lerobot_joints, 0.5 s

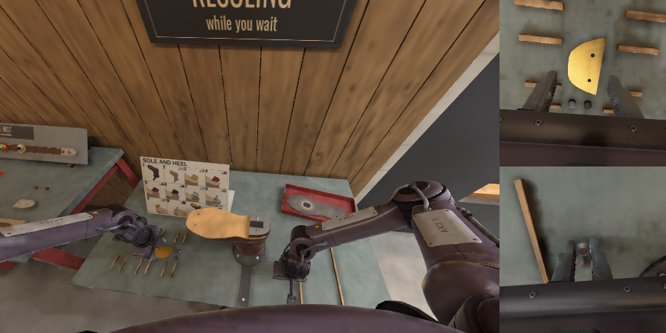R joints 64 39 -125 112 -47 -36 -15, 247 -152 32, -1 0 -100, 17 99 0, 17. L joints 75 62 -122 94 -44 -11 21, 380 359 51, 0 0 -100, 99 -16 0, 62. Torso joints 849. Base. Camera 135 -5 800, 68 -5 -74, -7 -100 0
{"right_j1.pos": 64.3, "right_j2.pos": 38.6, "right_j3.pos": -124.5, "right_j4.pos": 111.5, "right_j5.pos": -46.8, "right_j6.pos": -35.7, "right_j7.pos": -15.3, "right_grip.pos": 15, "left_j1.pos": 74.6, "left_j2.pos": 62.2, "left_j3.pos": -122.1, "left_j4.pos": 94.2, "left_j5.pos": -44.4, "left_j6.pos": -10.5, "left_j7.pos": 20.5, "left_grip.pos": 56, "t1.pos": 849.3, "forward.pos": 0.0, "left.pos": 0.0, "turn_left.pos": 0.0}

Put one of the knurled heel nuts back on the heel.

{"right_j1.pos": 65.4, "right_j2.pos": 39.4, "right_j3.pos": -123.8, "right_j4.pos": 113.5, "right_j5.pos": -48.9, "right_j6.pos": -35.7, "right_j7.pos": -13.7, "right_grip.pos": 0, "left_j1.pos": 74.6, "left_j2.pos": 62.2, "left_j3.pos": -122.1, "left_j4.pos": 94.2, "left_j5.pos": -44.4, "left_j6.pos": -10.5, "left_j7.pos": 20.5, "left_grip.pos": 56, "t1.pos": 849.2, "forward.pos": -0.1, "left.pos": 0.3, "turn_left.pos": 0.0}
